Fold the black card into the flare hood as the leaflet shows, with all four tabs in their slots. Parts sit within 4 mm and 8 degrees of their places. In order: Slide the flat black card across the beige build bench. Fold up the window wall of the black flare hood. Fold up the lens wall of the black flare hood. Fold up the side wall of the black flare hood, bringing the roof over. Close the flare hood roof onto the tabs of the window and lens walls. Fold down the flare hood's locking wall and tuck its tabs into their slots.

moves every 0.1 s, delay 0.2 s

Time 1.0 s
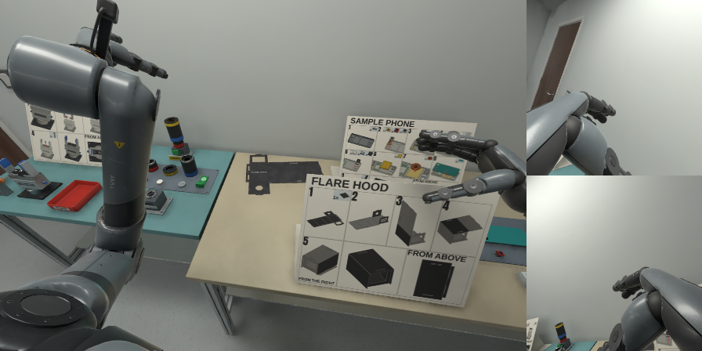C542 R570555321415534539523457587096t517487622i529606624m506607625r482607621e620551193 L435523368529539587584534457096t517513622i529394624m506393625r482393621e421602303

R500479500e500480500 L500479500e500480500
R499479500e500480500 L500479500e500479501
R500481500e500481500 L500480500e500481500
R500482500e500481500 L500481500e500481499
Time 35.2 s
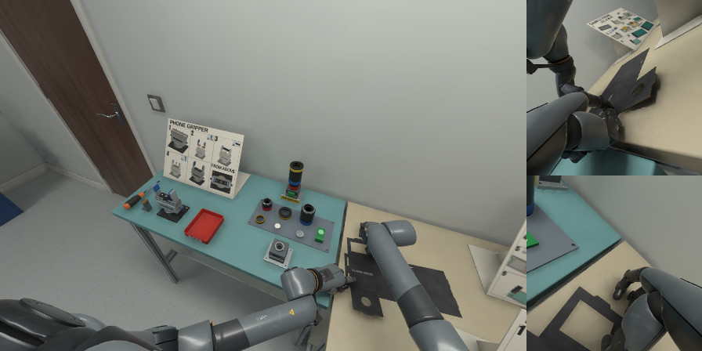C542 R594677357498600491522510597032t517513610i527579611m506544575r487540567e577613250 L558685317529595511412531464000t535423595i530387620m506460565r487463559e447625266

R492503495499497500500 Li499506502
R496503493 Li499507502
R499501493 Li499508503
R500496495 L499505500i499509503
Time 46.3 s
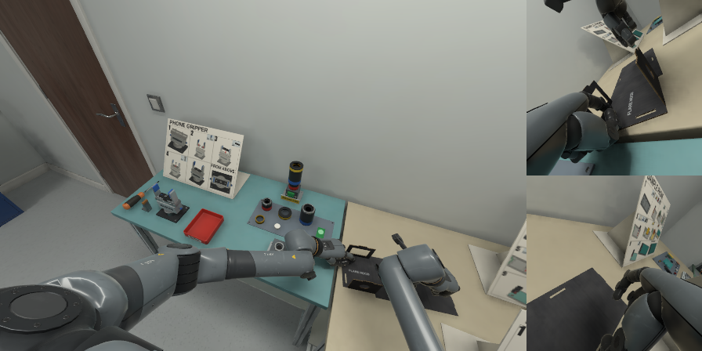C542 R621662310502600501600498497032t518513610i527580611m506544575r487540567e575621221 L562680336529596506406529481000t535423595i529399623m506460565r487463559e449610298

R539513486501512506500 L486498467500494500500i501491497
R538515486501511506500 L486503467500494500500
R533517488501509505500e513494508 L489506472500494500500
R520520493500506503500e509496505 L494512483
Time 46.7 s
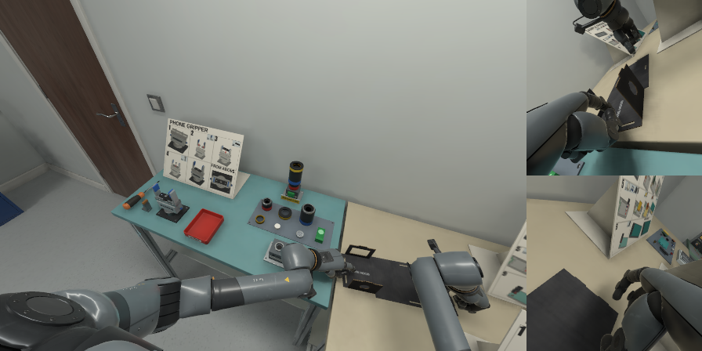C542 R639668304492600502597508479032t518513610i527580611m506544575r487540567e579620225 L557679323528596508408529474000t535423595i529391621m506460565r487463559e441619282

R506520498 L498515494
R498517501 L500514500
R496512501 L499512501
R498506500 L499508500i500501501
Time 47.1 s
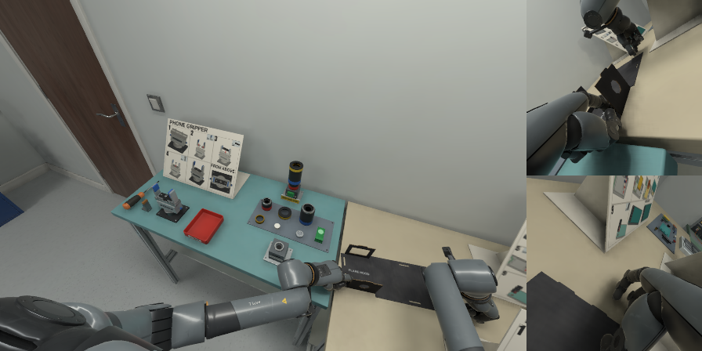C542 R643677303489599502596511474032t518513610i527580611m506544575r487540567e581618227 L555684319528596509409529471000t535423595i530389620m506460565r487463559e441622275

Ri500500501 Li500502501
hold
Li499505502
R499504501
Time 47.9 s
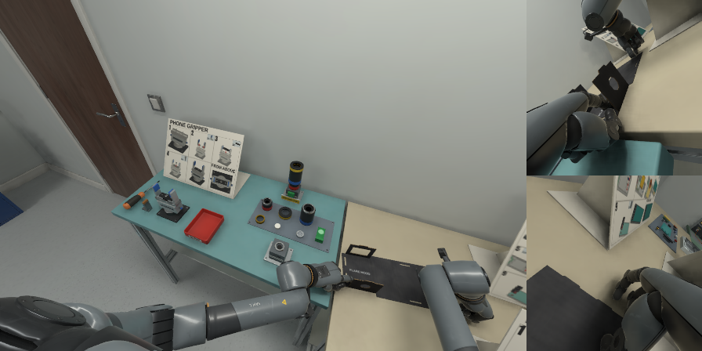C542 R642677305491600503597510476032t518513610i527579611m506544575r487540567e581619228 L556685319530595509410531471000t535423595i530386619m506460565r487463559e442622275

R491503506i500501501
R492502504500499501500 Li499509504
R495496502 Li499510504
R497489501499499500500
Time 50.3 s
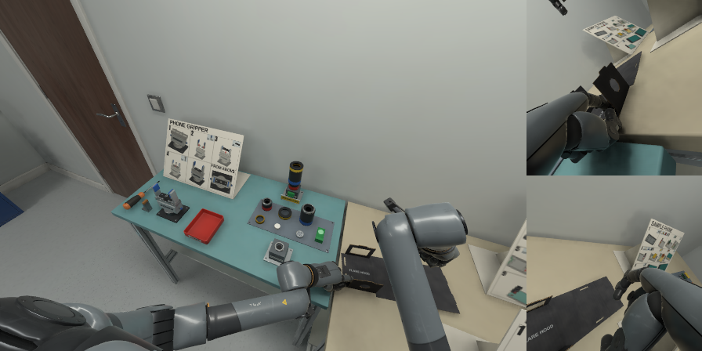C542 R588623315492600497595509532032t518513610i527580611m506544575r487540567e568622232 L556684319530595509410532471000t535423595i530390620m506460565r487463559e442622275

R463505507500487500500 Li499512504
R469508506501486498500
R476509504504486495500
R483509502506485493500
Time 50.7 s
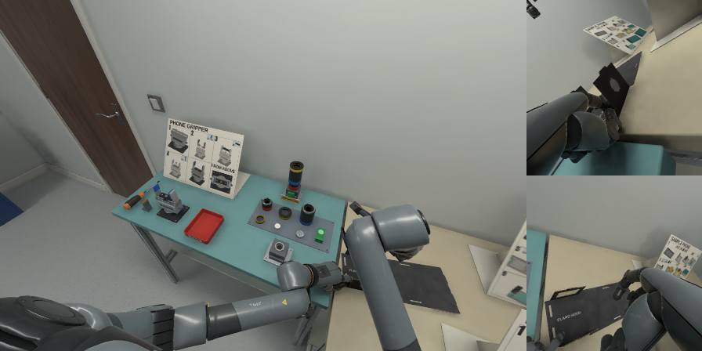C542 R572624317495600497587506550032t518513610i527580611m506544575r487540567e564623230 L556684319531595509410532471000t535423595i530390621m506460565r487463559e442622275

R486510501506484493500
R487512501505484494500
R489513501505483495500
R491515501506483496500e519495474
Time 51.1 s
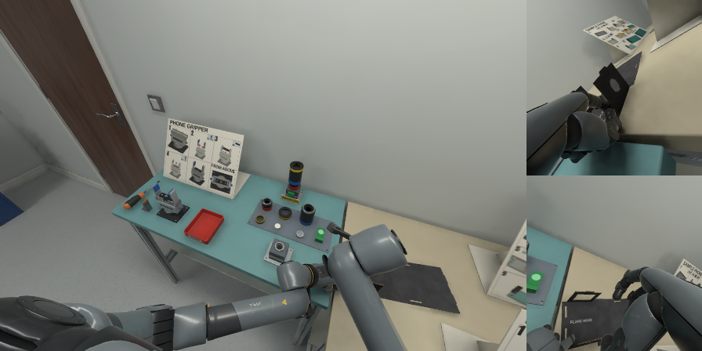C542 R565629318506600505572492568032t518513610i527580611m506544575r487540567e568624221 L556684319531595509410532471000t535423595i530390621m506460565r487463559e442622275

R495517501506483496500
R500520500507485496500
R508525499509491495500
R515531498510496494500
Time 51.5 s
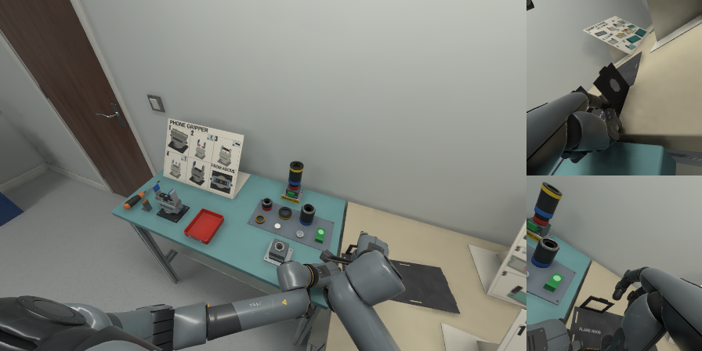C542 R563637319511598518551478583032t518513610i527580611m506544575r487540567e576621209 L556684319531595509410532471000t535423595i530390621m506460565r487463559e442622275

R519533498510499494500
R521532498510499495500
R523529498508499496500e508492484
R524525499507500497500e508493489
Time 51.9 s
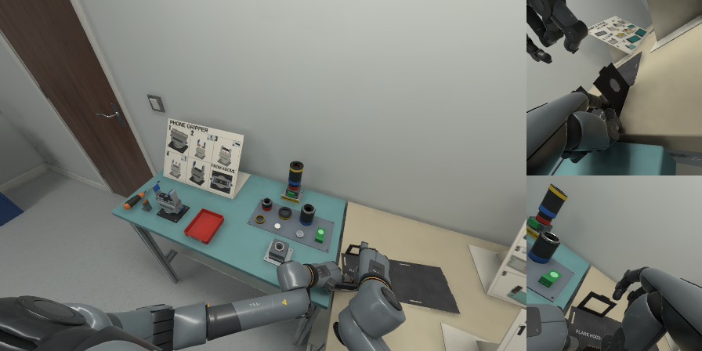C542 R571651318519593532546462580032t518513610i527580611m506544575r487540567e580617198 L556684319531595509410532471000t535423595i530390621m506460565r487463559e442622275

R524520499505500497500
R523515498503500498500
R522512497503500499500 Li499511503
R519511497502500499500
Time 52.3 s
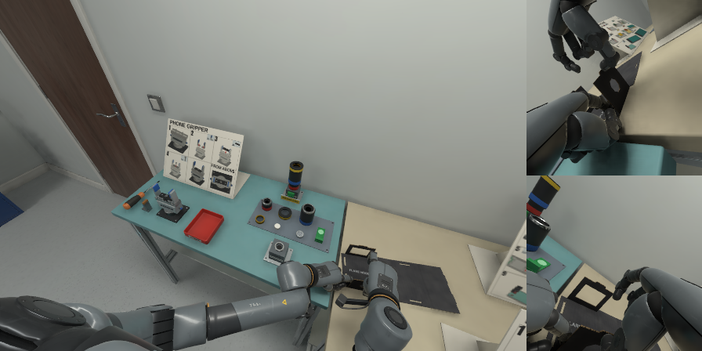C542 R581658318523589538545455577032t518513610i527580611m506544575r487540567e583615194 L556684319531595509410532471000t535423595i530390621m506460565r487463559e442622275

R512511499
R503511500 L498506500
L497499500
R499502501 L498492502500500502500i499511503
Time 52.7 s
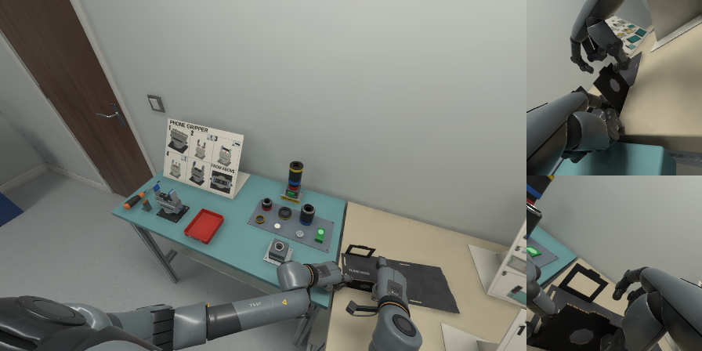C542 R586663317524588540545453576032t518513610i527580611m506544575r487540567e583614193 L556684319530595509410532471000t535423595i529391621m506460565r487463559e442622275

L501492511502498496500
R500500500 L503495521504496491500
L504499525505495488500i501493498
L506500527505495486500i501490498
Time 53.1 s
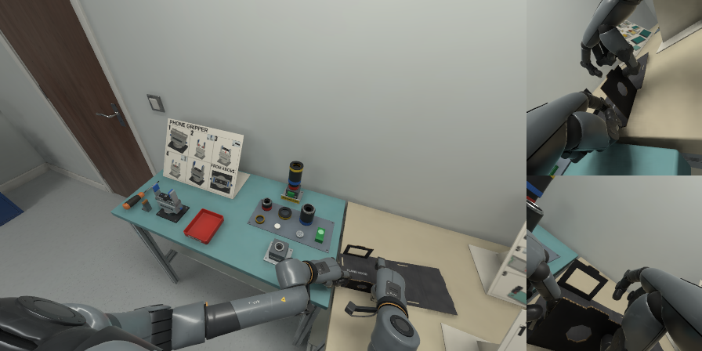C542 R585663317524589540545453576032t518513610i527580611m506544575r487540567e583614193 L556681324536593513413538469000t535423595i528401624m506460565r487463559e442622274

L506501527506495486500i501491497
L506501526506495487500i501495498
L503501516503497492500i500498499
hold
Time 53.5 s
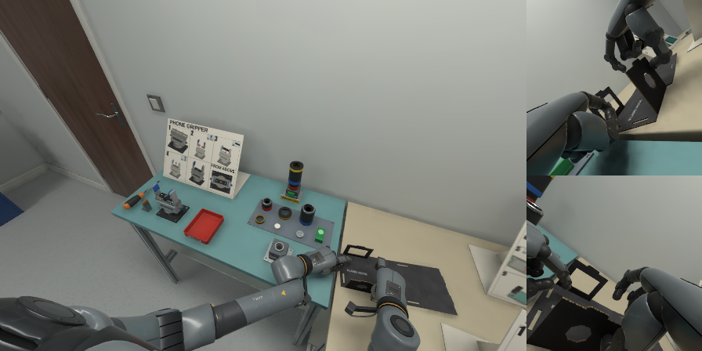C542 R585663317524589540545453576032t518513610i527580611m506544575r487540567e583614193 L559681336553582523425558467000t535423595i529391621m506460565r487463559e449623272

hold
hold
hold
hold
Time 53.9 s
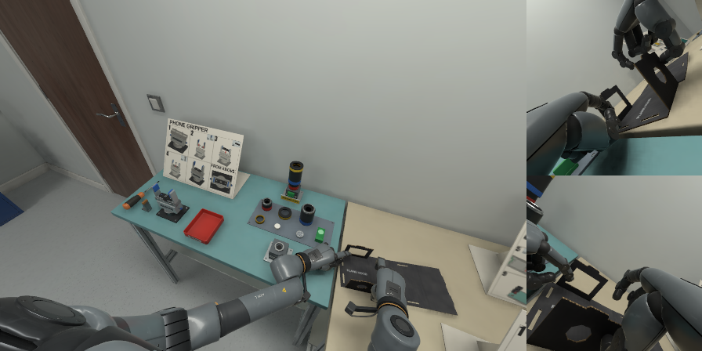C542 R585663317524589540545453576032t518513610i527580611m506544575r487540567e583614193 L560681337554581524427559466000t535423595i530390620m506460565r487463559e450623273

R515498496497506503500e504498500 L496498488498501506500
R528496492493513505500e505498501 L490495475496503512500
R528496491492515506500 L487494471495504514500
R524498493493516506500 L489495471494504514500
R521499496495517506500 L490497474494503513500
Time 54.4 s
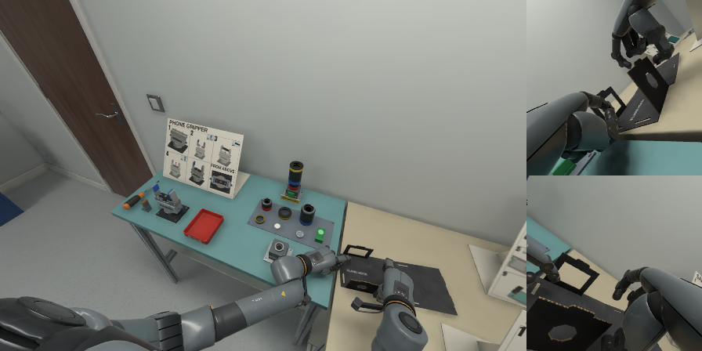C542 R593663315523592531556461573032t518513610i527580611m506544575r487540567e584614193 L556680330545587520420549467000t535423595i530390621m506460565r487463559e442623271

R518501499496517506500 L492500478495503512500
R515502499496517506500 L495508485496502508500
R514502500496517505500 L498514495
R515503500496517505500e494507520 L500516499
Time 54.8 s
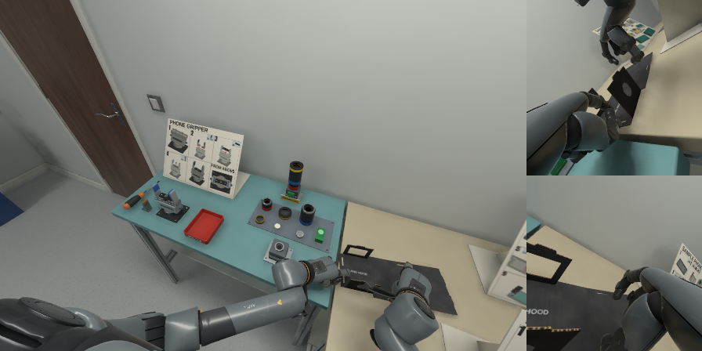C542 R602663313519597518578474557032t518513610i527580611m506544575r487540567e580617199 L552681318528595510410530467000t535423595i530390621m506460565r487463559e438623271

R516502500496517506500 L501513500
R517502500496517506500 L500509500
R519503500497517506500 L499508500
R522504499497517506500
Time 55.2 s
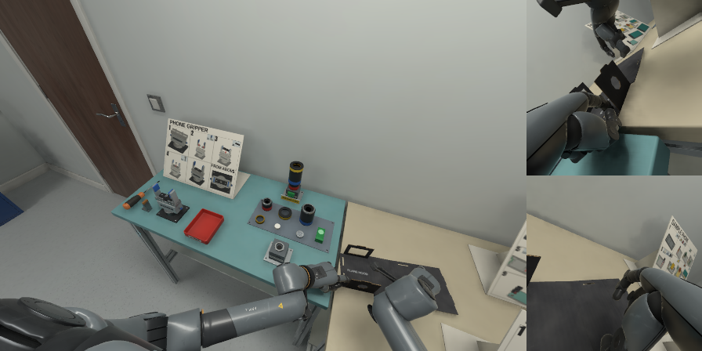C542 R609664312514599509591484539032t518513610i527580611m506544575r487540567e577620208 L552685318529595510410531468000t535423595i530387619m506460565r487463559e440623271

R524504497497517506500
R528505495498517506500
R532505494499517506500 Li499506503
R536505491499517507500
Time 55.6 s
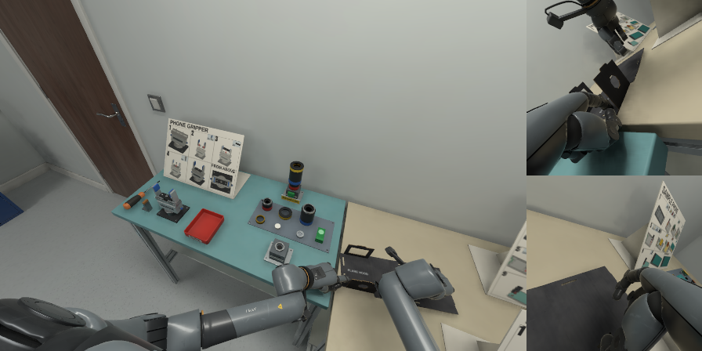C542 R618665311505600502599495514032t518513610i527580611m506544575r487540567e576621217 L552685318530595510411532468000t535423595i530386618m506460565r487463559e440623271

R539507489499517507500e511495515 Li499507503
R540509488500516507500 Li499509504
R538511489500514506500
R524517493500509504500 Li499510504
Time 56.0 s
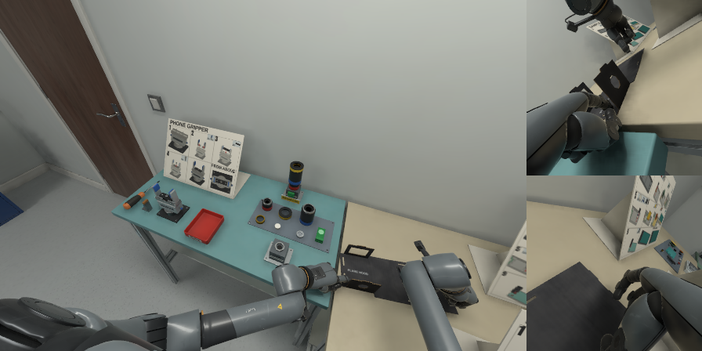C542 R634668307495600501599505488032t518513610i527580611m506544575r487540567e580620224 L552685318530595510411532468000t535423595i530386619m506460565r487463559e440623271

R509521498500504501500 Li499509503
R501519500
R499514500 Li499509503
R500507500 Li499510503
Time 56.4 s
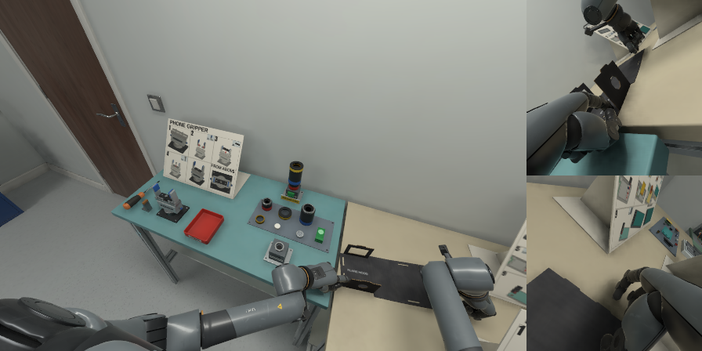C542 R642676304490599502597511477032t518513610i527580611m506544575r487540567e581619227 L552685318531595510411532468000t535423595i530388620m506460565r487463559e440623271

Li499511504
Ri500501501
Li499511504
R499503501 Li499512504
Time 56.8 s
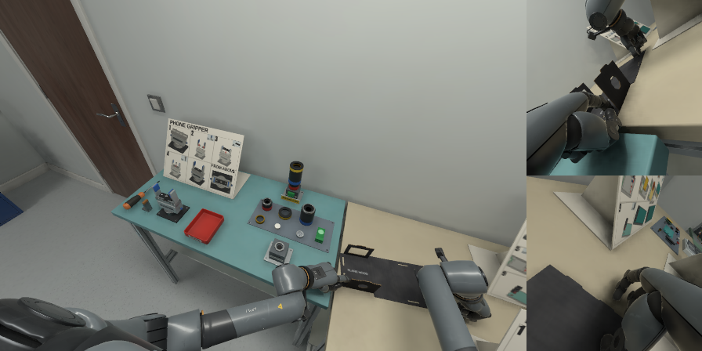C542 R642677304491600502597510477032t518513610i527579611m506544575r487540567e581619227 L553685319530595510411532468000t535423595i530388620m506460565r487463559e440623271

R496502504
R492500508499500499500i500501502
R491500507 Li499512504
R492500504500499500500 Li499513504
R494499502
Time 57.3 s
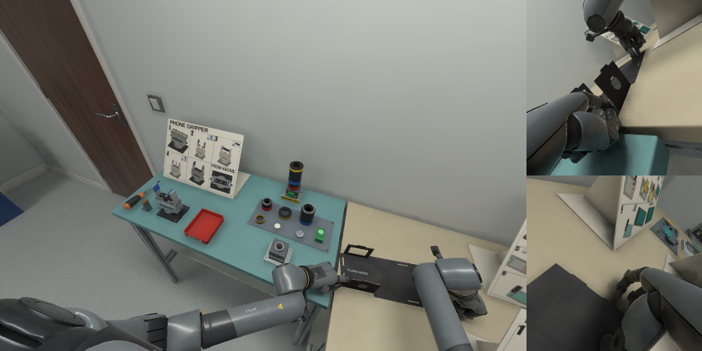C542 R639677306492600502597508477033t518513610i527581612m506544575r487540567e580619229 L553685319531595510411532468000t535423595i530389620m506460565r487463559e440623271

R496497502
R497492502i500499499
R496486502 Li499513504
R494482503i500497499
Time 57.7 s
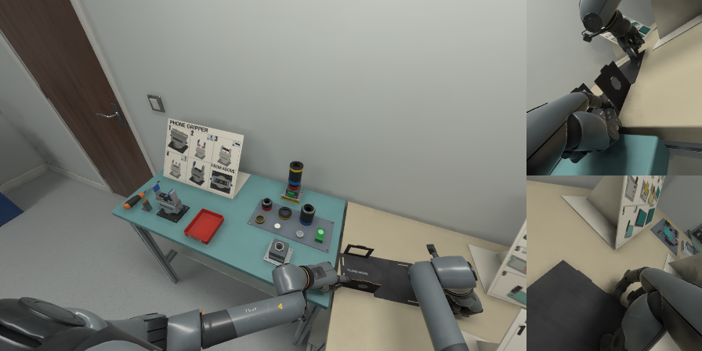C542 R637675307492600502597508478034t518513610i527583613m506544575r487540567e579619228 L552685319531595510411532468000t535423595i530390620m506460565r487463559e439623271

R493479503i500496499
R491477504i500495499
R488475505i500494499e501500500
R485472505i500493499
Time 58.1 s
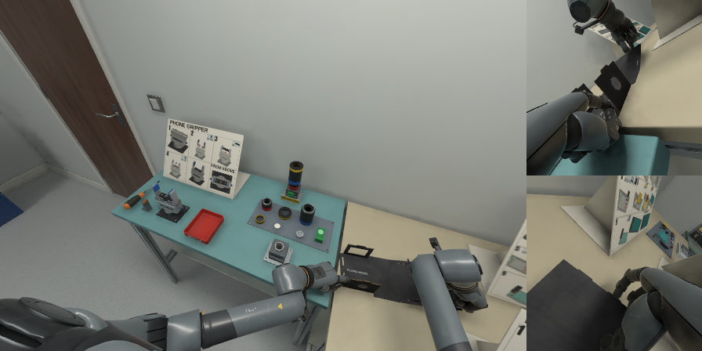C542 R634666307492600502597508477034t518513610i527584612m506544575r487540567e578620228 L552684319531595510411532468000t535423595i530390621m506460565r487463559e439623271

R482470505499498501500i499493499
R479468506499495501500i500493499
R478467506500492500500
R476468505500489500500
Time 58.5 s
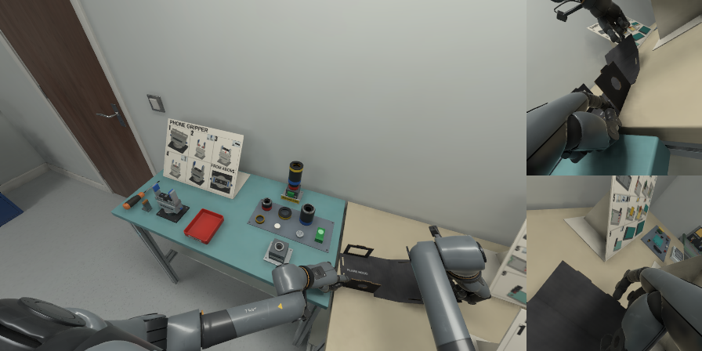C542 R626650309492600502598509482031t518513610i527578611m506544575r487540567e578620228 L553684319531595510411532468000t535423595i530390621m506460565r487463559e440623271

R474470504499487501500i500499500
R472473505499486500500
R471475505500486500500i500501500e502500497
R468478506500486500500i500501501e502500497
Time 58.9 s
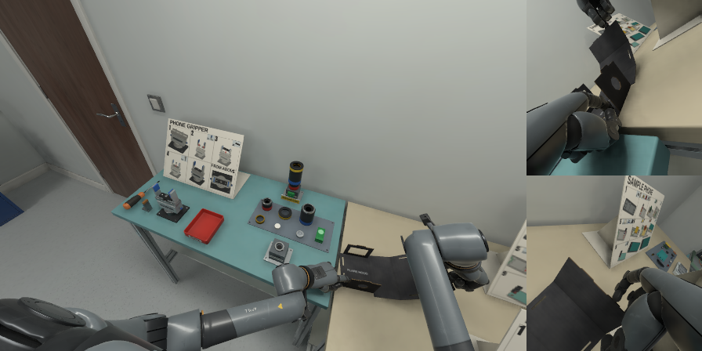C542 R615638310492600500600508499031t518513610i527577611m506544575r487540567e577621226 L553684319531595510411532468000t535423595i530390621m506460565r487463559e440623271

R467481506499486499500i500502501
R466484506500486499500i500502501
R465487507500485499500
R464491507500485499500i500501500
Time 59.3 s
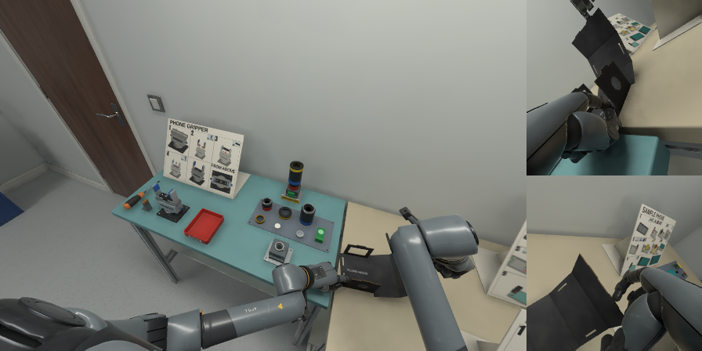C542 R598629312494600499597506524032t518513610i527579612m506544575r487540567e577621226 L553684319531595510411532468000t535423595i530390621m506460565r487463559e440623271

R463494508500486500500i500501500
R463498508500486500500
R463502507501485499500e498500498
R464507507503486496500e501500493
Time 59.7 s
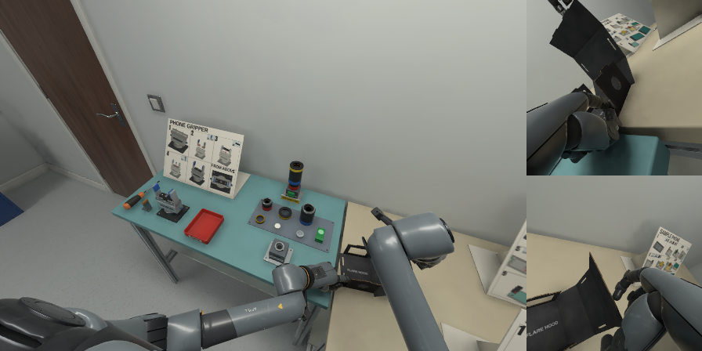C542 R582626315497600498589504545033t518513610i527580612m506544575r487540567e574621226 L553684319531595510411532468000t535423595i530390621m506460565r487463559e440623271

R465511506504485494500e502500490
R472512505505484494500e505499486
R480513504505483495500e509498483
R485513503504483497500e511497482
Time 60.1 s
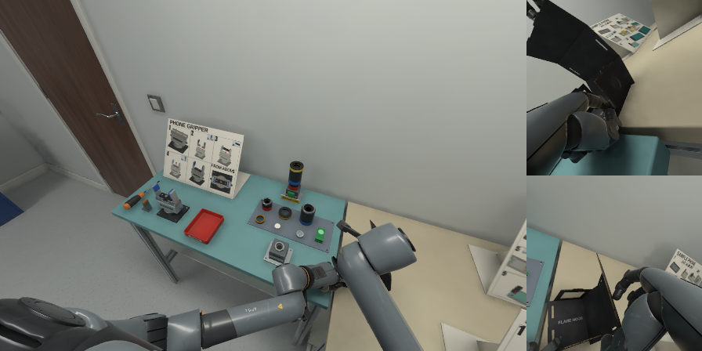C542 R569630317505600504578494562033t518513610i527580612m506544575r487540567e576621222 L553684318531595510411532468000t535423595i530390621m506460565r487463559e440623271

R486513502504483497500e512495482
R487514502505483496500e514494481
R491517502506484496500i500500499
R501522502509489495500
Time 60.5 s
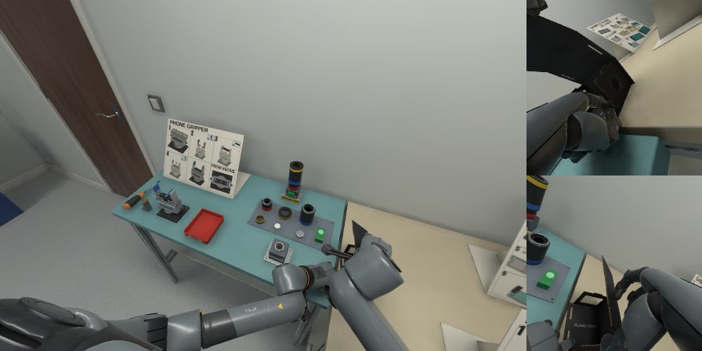C542 R563636318510599512559484579033t518513610i527580612m506544575r487540567e581619214 L553684319531595510411532468000t535423595i530390621m506460565r487463559e440623271

R512527501512495494500 L498508500
R518530500511498494500
R521530499510499494500i500500501e508491482
R523528499508500496500
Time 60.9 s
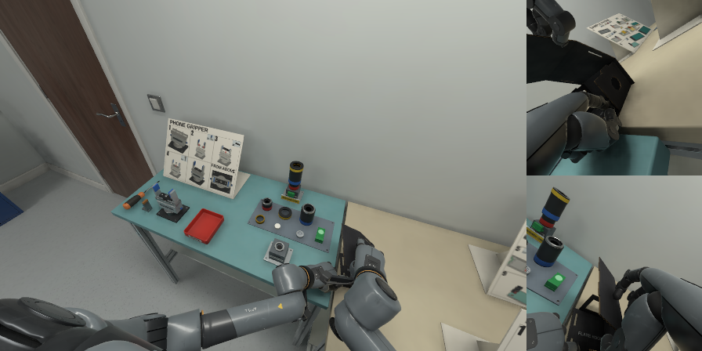C542 R566646319517594528548467581033t518513610i527580611m506544575r487540567e585616204 L553684319531595510411532468000t535423595i530390621m506460565r487463559e440623271

R524526499506500497500
R524520499504500498500 Li499513503
R523515498503500498500
R521512498503500499500
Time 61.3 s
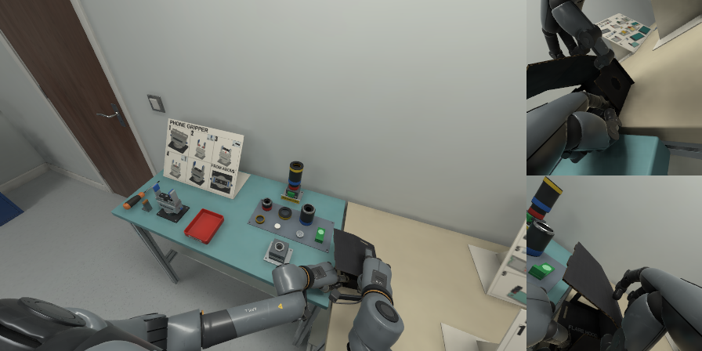C542 R576657319522590537546457578033t518513610i527580612m506544575r487540567e588613199 L553684319531595510411532468000t535423595i530390621m506460565r487463559e440623271

R519511497502500499500
R512511498e505497499 Li499512504
R503511500i500499500 L497507500
R500508501 L497500500
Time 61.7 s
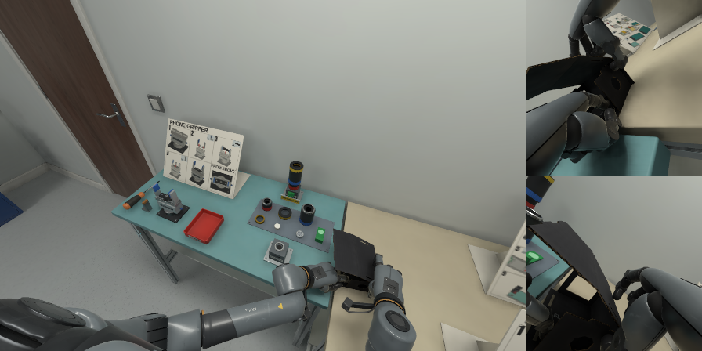C542 R584661318524588540545453576033t518513610i527581612m506544575r487540567e590611197 L553684319531595510411532468000t535423595i529390620m506460565r487463559e440623271

L498493502500500503500
L501492510502499498500
Ri500498501 L504494520504497492500i499508502
L506498525505496488500i501493498
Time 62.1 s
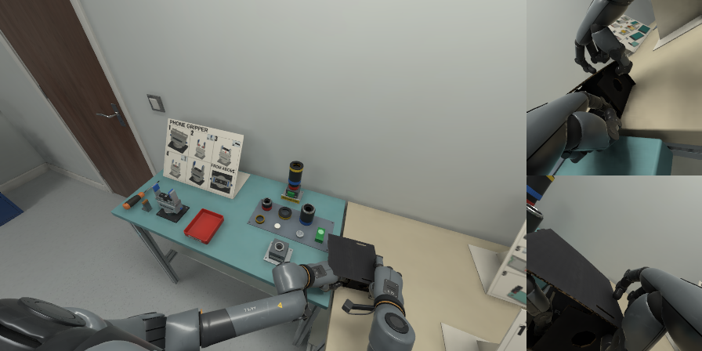C542 R584662318524588541545453576033t518513610i527581611m506544575r487540567e590611197 L552682320531594512411533467000t535423595i528401624m506460565r487463559e439623271

L507500528506496486500i501490497
L508501529506496486500i501489497
Ri500497501 L508501527506496486500i501493498
L505501516504497492500
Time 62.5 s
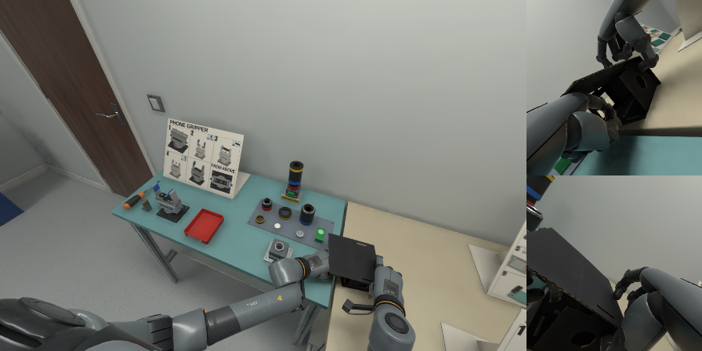C542 R584662318524588541545453576033t518513610i527581612m506544575r487540567e590611197 L556681332548585521422553466000t535423595i529393622m506460565r487463559e445624270

hold
hold
Ri500498500
hold
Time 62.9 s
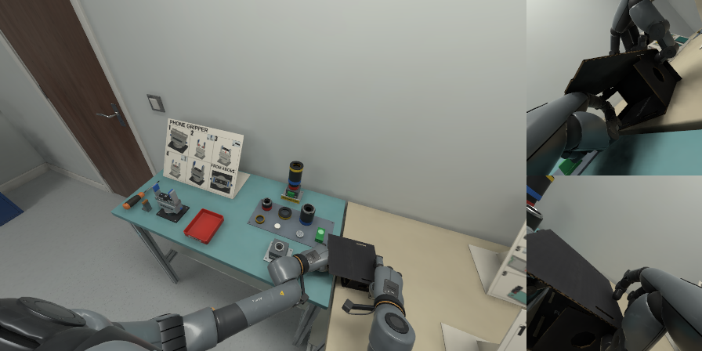C542 R584662318524588541545453576033t518513610i527580612m506544575r487540567e590611197 L557681337553581526427559466000t535423595i530390621m506460565r487463559e448624270

L502500503
R500502501 L504500506
L504500506
L503500505
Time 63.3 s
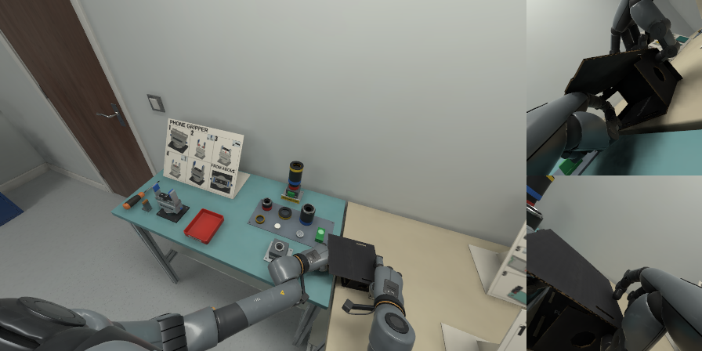C542 R584662318524588541545453576033t518513610i527580612m506544575r487540567e590611197 L558681338553581526427559466000t535423595i530390621m506460565r487463559e449623271

L501500505
L501501505
hold
hold
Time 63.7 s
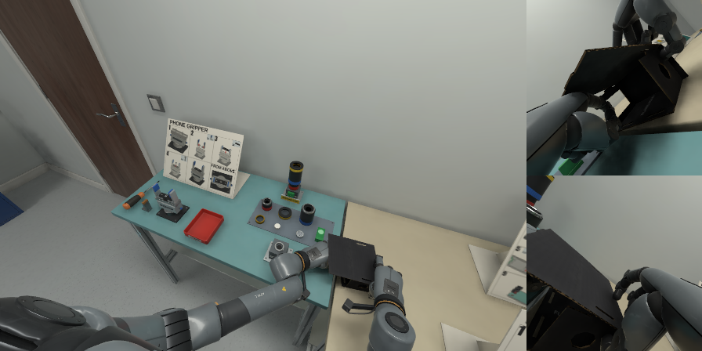C542 R584662318524588541545453576032t518513610i527580611m506544575r487540567e590611197 L559681340553581526427559466000t535423595i530390621m506460565r487463559e450623273

L500500501
hold
hold
hold
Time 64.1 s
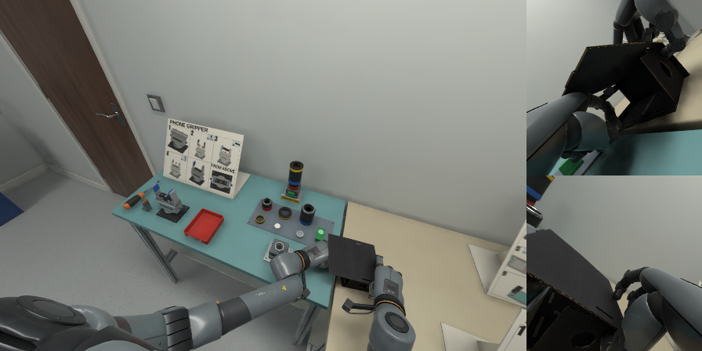C542 R584662318524588541545453576032t518513610i527580611m506544575r487540567e590611197 L559681340553581526427559466000t535423595i530390621m506460565r487463559e450623273

L500500500
hold
L500500499
hold
R499503499i500499501
R499504500
hold
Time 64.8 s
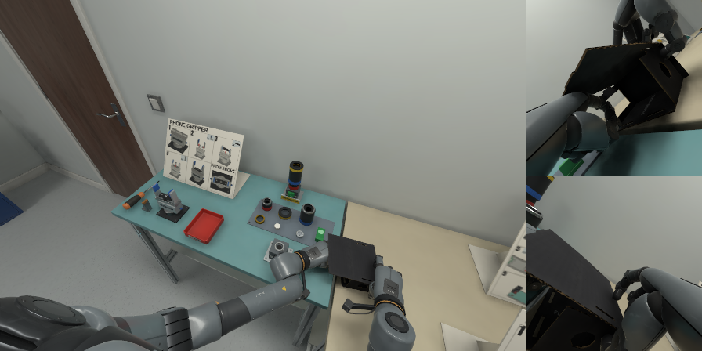C542 R584662318524588541545453576033t518513610i527580612m506544575r487540567e590611196 L559681340553581526427559466000t535423595i530390621m506460565r487463559e450623273

R500504500
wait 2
R500503500
R500502500
R501501500499500500500i500498500
R501500500
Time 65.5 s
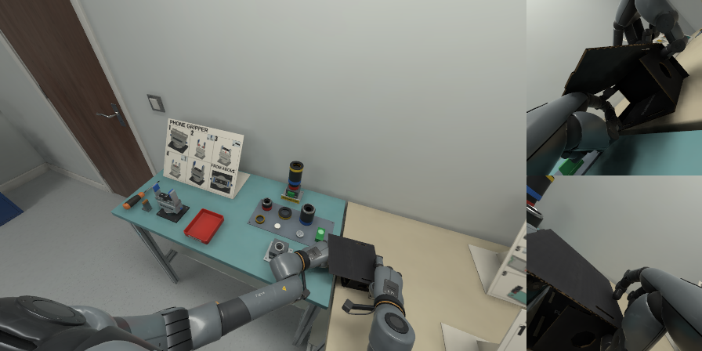C542 R584662318524588541545453576033t518513610i527581612m506544575r487540567e590611196 L559681340553581526427559466000t535423595i530390621m506460565r487463559e450623273

Ri500498500
hold
hold
R499502501t500501500i500498500 L495501497500493499500
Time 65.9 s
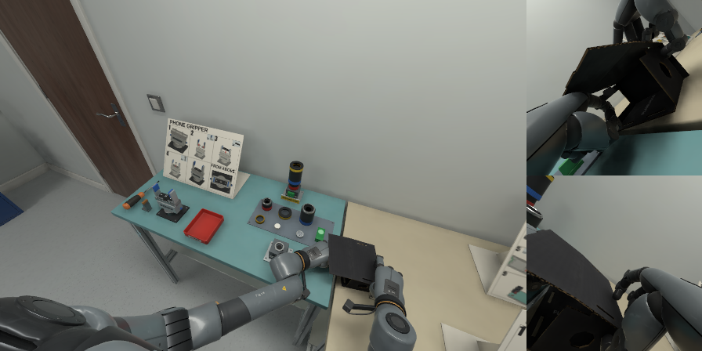C542 R584662318524588541545453576033t518513610i527580612m506544575r487540567e590611196 L559681340553581526427559466000t535423595i530390621m506460565r487463559e450623273

R499503501t500504500i500495499m500500498r500500499 L489502495500487499500
R500503500m500500497r500500497 L492502499500485500500
R500504500t500504499 L498501504500488501500
Rm500500497r500500497 L500502504500493501500
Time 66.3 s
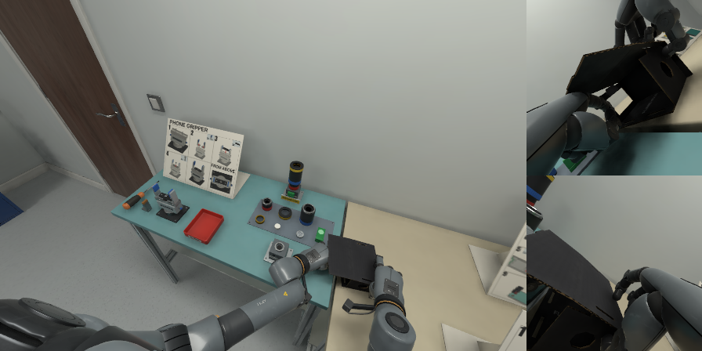C542 R584662318524588541545453576031t518514610i527579611m506544574r487540566e590611197 L556681339551580532432560457000t535423595i530390621m506460565r487463559e456625258

Rm500500497r500500498
R499503500i500496499r500501498
hold
Rm500500499r500501499
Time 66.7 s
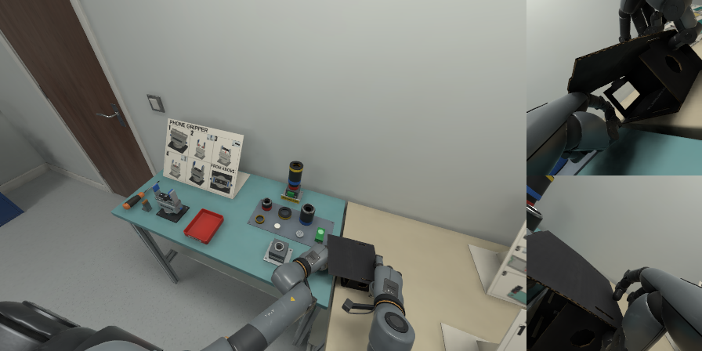C542 R584662319524588541545452576029t517516610i527579611m506544570r487540563e590611197 L556682340547580536436560451000t535423595i530390621m506460565r487463559e461624254

Rm500500499r500500499
hold
R500501500497500502500m500500499r500500499 L502499504500502500500
R500500500494500503500m500500498r500500498 L503499508500504500500
R500499500493500503500t500502499i500496499r500501498 L504500508
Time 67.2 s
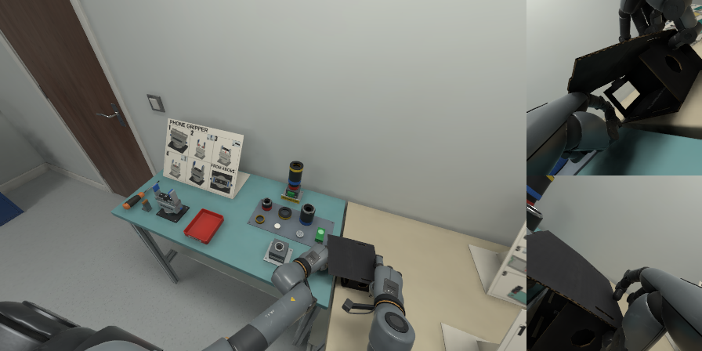C542 R584662319524588541545453576028t517517609i527579610m506544569r487541561e590611197 L556682340547580536436559451000t535423595i530390621m506460565r487463559e460624256

R500498500494500503500m500500498r500501498 L505500505499501500500
R499499500496500502500t500501499m500500498 L505499501
L502500497
R499500499t500501499i500497499m500500501 L500500497
